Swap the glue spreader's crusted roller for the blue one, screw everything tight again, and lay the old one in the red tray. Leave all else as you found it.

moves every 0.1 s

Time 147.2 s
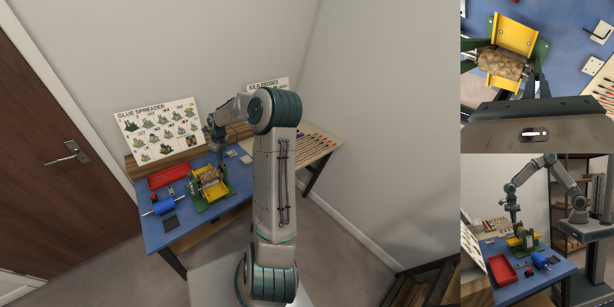C542 R487643397500600500541500591008e527541330

R500499499500440499500
R500499499499439499500e520507509
R500499499499439499500
R500499499500439500500
R500499499500440500500
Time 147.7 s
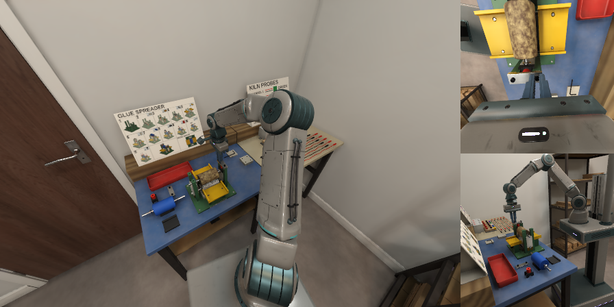C542 R487643397500600500436500577008e536545334

R500499499500440500500
R500499499500443500500
R500499499500464500500
R500499499500487500500
hold
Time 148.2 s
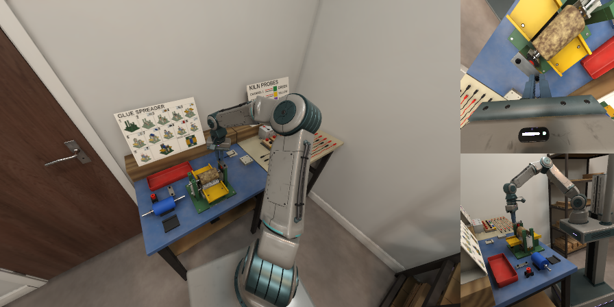C542 R487643397500600501401500511008e542548337

hold
R500499499499525500514
R500499499499550500507
R499500500500560501500e484491492
R500500501500561501500
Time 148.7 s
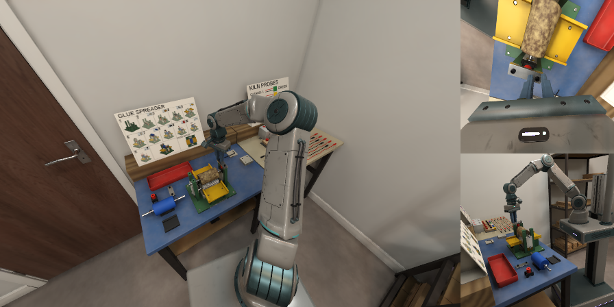C542 R487643397500600500422500563015e538546335

R501500500500561500500
R500499500500561500500
R500500500500561500500
R501500500500561501500
R500500500500560501500
